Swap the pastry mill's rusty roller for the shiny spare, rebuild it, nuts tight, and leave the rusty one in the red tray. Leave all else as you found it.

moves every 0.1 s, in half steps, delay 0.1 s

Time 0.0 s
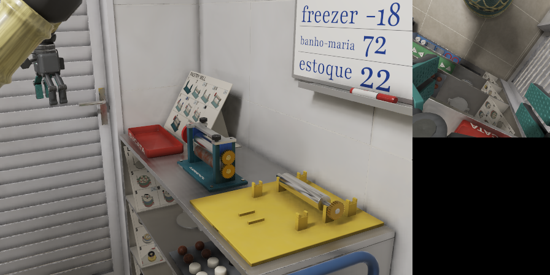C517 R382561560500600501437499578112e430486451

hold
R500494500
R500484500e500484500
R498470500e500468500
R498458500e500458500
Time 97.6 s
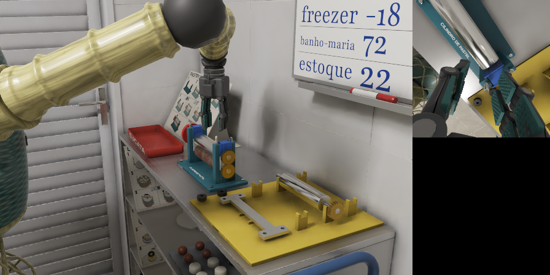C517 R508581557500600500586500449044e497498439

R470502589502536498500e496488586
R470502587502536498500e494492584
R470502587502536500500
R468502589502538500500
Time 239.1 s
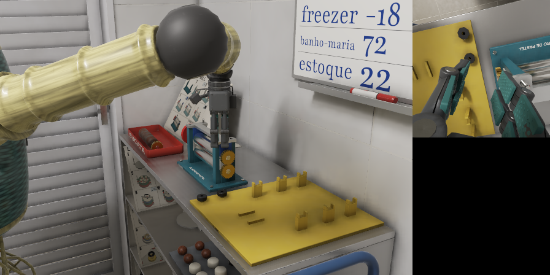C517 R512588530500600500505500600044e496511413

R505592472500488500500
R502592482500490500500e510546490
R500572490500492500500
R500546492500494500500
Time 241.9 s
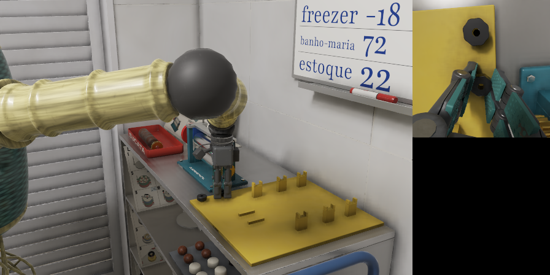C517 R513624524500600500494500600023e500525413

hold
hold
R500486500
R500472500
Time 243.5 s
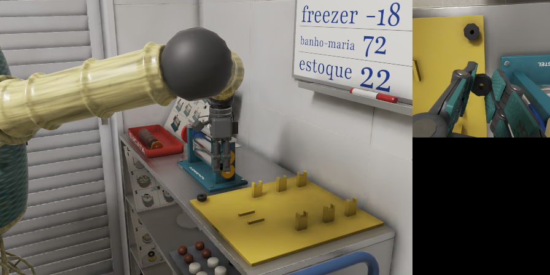C517 R512599529500600500489500599023e498515414

R493406536500492500500
R493410546500492500500
R491424564500484500500
R487442580500478500500
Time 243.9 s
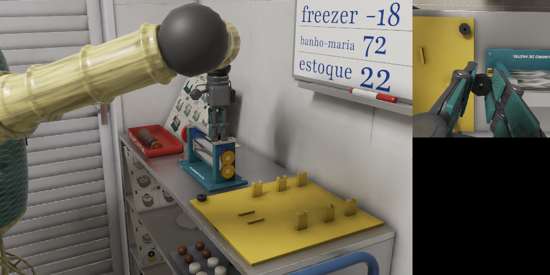C517 R511581537500600500483500599023e497508418

R484462592500476500500
R482478600500474500500
R482492602500472500500
R482496602500472498500
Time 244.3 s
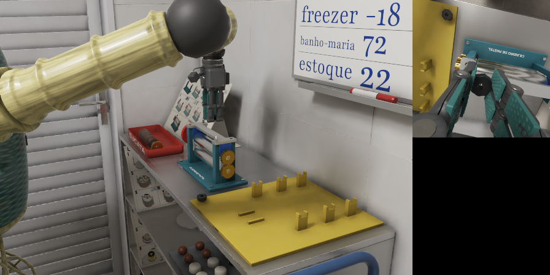C517 R507574560499600499462500592023e499502443

R482496600502474498500
R482496600502474500500
R482496602502472500500
R482498602502472498500
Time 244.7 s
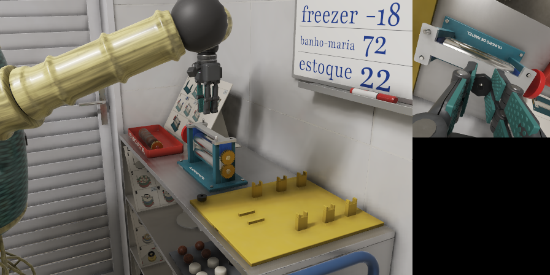C517 R503573583499600499444500583023e498503464

R482502596502474498500
R484510586502476500500
R491528560502484500500
R495546532
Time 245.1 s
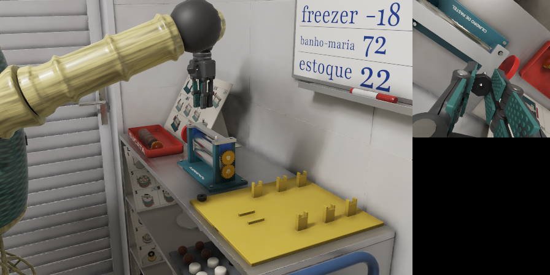C517 R500574600499600499431500572023e497505479

R500546510502498498500
R500532500
R498516500500500500500
hold
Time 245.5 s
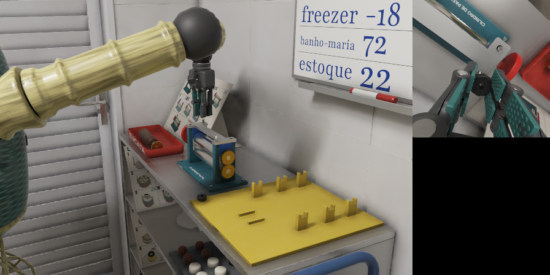C517 R500583602500600500430500571023e497509484

hold
hold
hold
hold
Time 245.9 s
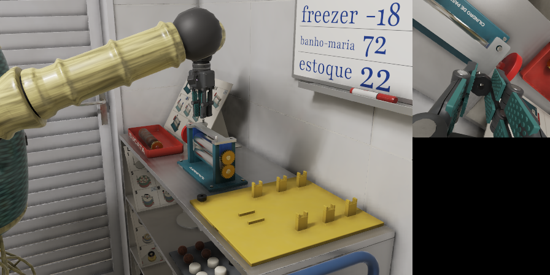C517 R500583602500600500430500571023e497509484

R502502498
R502504494
R502508494
R500510498
hold
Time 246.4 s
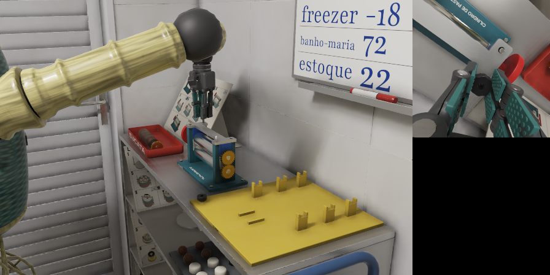C517 R500584601500600500430500571023e498510483

hold
hold
R500500500
hold
hold
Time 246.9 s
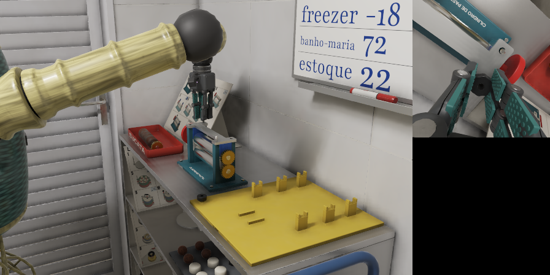C517 R500585601500600500430500571023e498510483

hold
R500500500
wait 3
R498504500
R498508500
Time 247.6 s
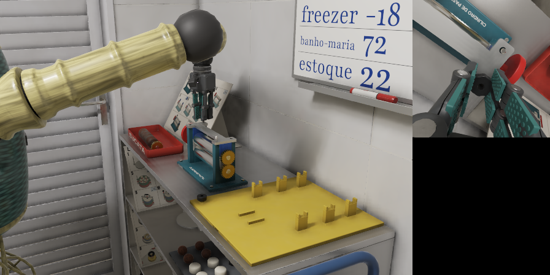C517 R500585601500600500430500571023e498510483

R500512500
R500510500
R500506500
R500504500500506500500
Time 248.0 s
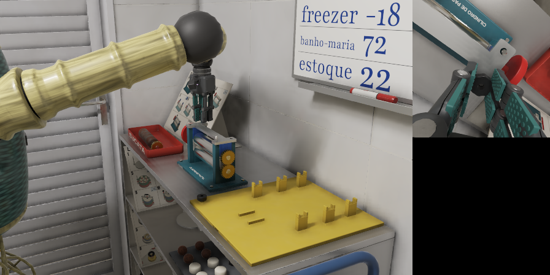C517 R500587601500600500430500571023e498511483

R500504500500544500500
R500504500500584500500
R500504500500602500500
R500506500500606498500
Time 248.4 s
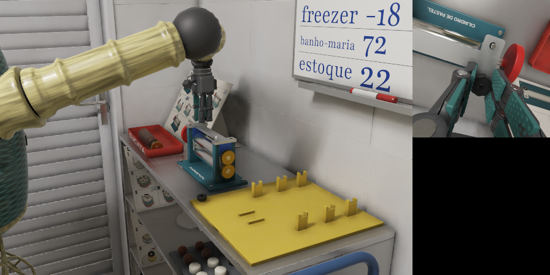C517 R500587601500600500474500597023e497508484

R500506500500606498500
R500504500500604498500
R500506498500604498500
R500506498500606498500
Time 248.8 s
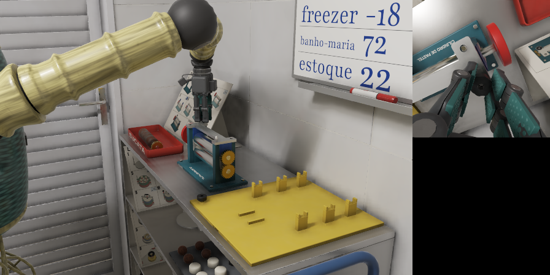C517 R500587601500600500550500587023e494502485

R500506498500606498500
R500506498500606498500
R500506498500606498500
R500506498500608498500
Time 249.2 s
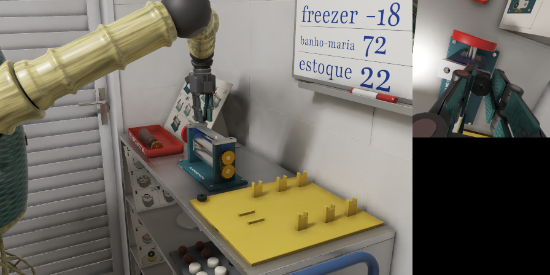C517 R500587602500600500597500525023e491496487

R500506498500610498500
R500506498500610498500e472458517
R500506498500612498500
R502506498498610498500
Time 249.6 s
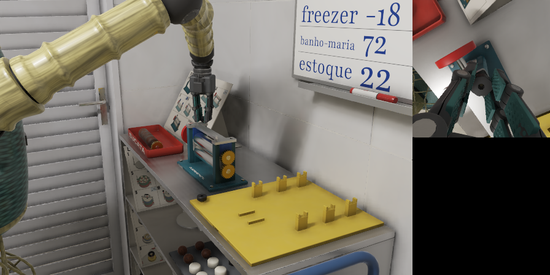C517 R500587602500600501584501445023e485487490

R502506496498610498500
R502506496498612498500e462456527
R502506496498612498500
R502506496498612498500
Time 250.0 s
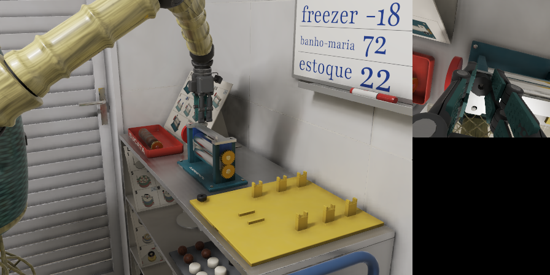C517 R500587602500600501516501401023e478479495

R502506496498610498500e451460535
R502506496498608498500
R502506496498594498500e466476527
R502506496498566498500e490492510
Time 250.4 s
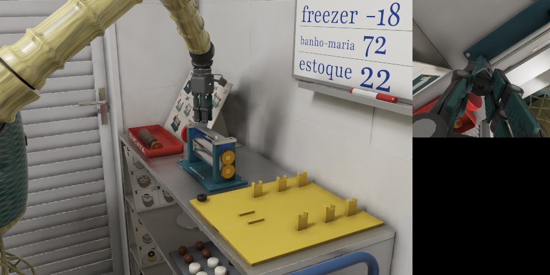C517 R500587602500600501442500419023e469471501

R502506496498536500500
R502506496498516500500
R502506496498504500515
R502506496498500500514
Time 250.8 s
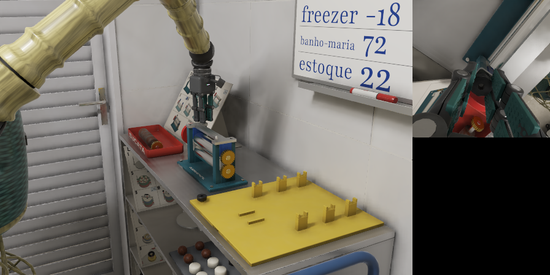C517 R500587602500600500429500429026e469471501

hold
hold
R498498502500476500500
R498498502500432500500
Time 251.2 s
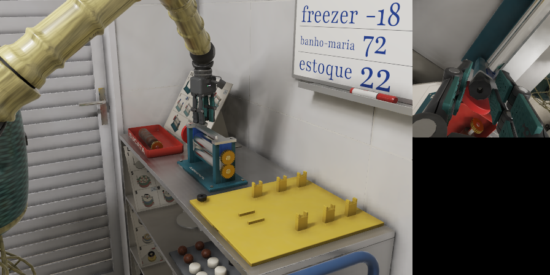C517 R500587601500600500434500425037e470472501

R502500500500400500500
R502500498500390500500
R498500500500392502500
R496500502500390502500
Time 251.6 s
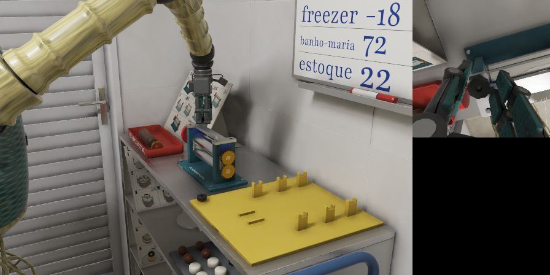C517 R500587601500600500507500400037e479481494

R500500502500390500500e532538479
R500500500500390500500
R498500500500390502500
R498500500500390502500
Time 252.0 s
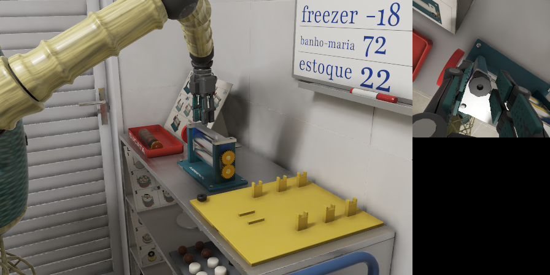C517 R500587601500600500579500439037e487489489

R500500502500394500500
R500500502500394500500
R498500500500396500500
R498500500500396500500e516528492
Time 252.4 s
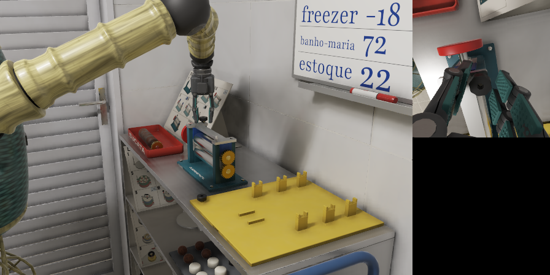C517 R500587601500600500599500514037e492498486

R500500500500396500500
R498500502498396502500
R498500500498396502500
R500500500500398500500
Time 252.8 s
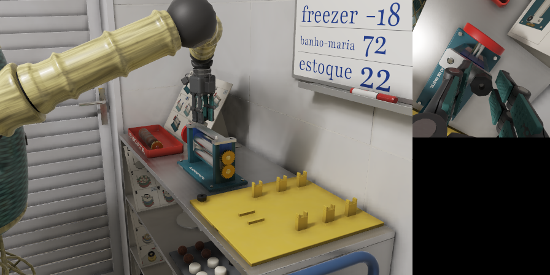C517 R500587601500600500560500580037e495504485

R498498500500396500500
R498500500500396500500
R500500502500396500500
R500500502500396500500
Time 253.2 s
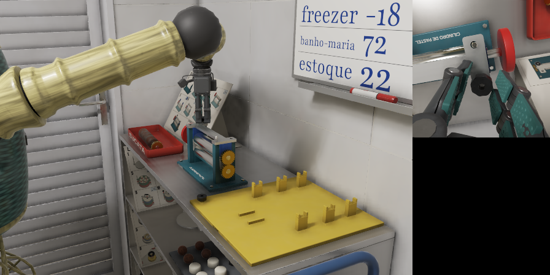C517 R500587601500600500495500600037e497509483

R498500500500400500500
R498500500498420500500
R498500500498446500477
R500500502500472500500
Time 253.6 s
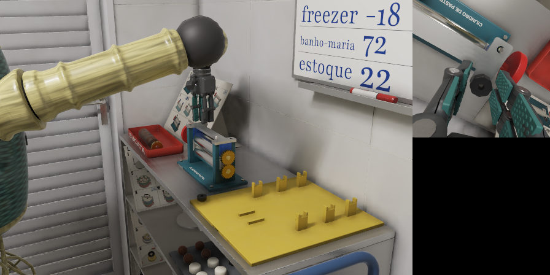C517 R500587601500600500432500573031e499514483

R500500500500488500500
hold
hold
R500500500500544500500
